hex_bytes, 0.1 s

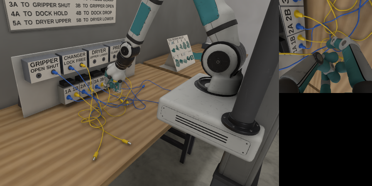R -124 437 928, -40 87 29, 3 33 -94, 32, tips 0 29 99, 16 -5 146, 16 22 108, -9 13 147, 15 5 119. Base. Camera 593, 4 45 89, 100 -9 0

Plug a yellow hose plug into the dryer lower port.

90578386684D834856CCF800800800800800800800800800800800800800800800800800800
